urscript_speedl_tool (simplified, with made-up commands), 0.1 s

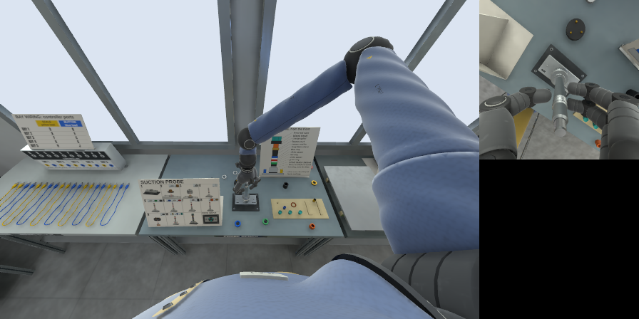R 35 781 474, 0 100 0, 82 0 58, 24, tips 0 -24 159, 15 22 160, -15 23 160. Base. Head -9 48. Camera 949, 0 75 66, 100 0 0

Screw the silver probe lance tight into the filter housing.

speedl(in_tool([-0.002, 0.004, -0.002, -0.01, 0.00, -1.76]), a=5)
rq_move(228)
set_thumb([0.000, 0.020, 0.000])
set_index([0.000, -0.020, 0.000])
set_middle([0.000, -0.020, 0.000])
set_base([0.000, 0.000, 0.00])
set_head([0.00, 0.00])
